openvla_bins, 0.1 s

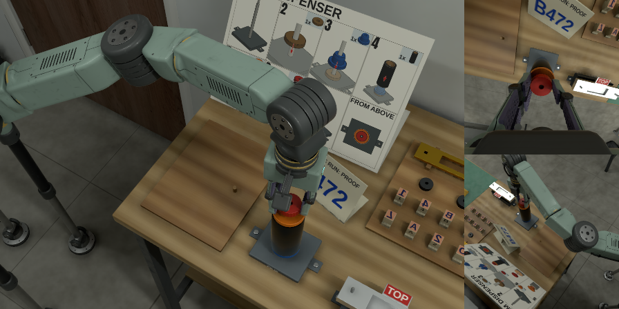R 98 79 915, 3 55 84, 94 26 -21, 38. Camera 1005, -4 -55 -83

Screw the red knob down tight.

128 128 128 129 145 154 61
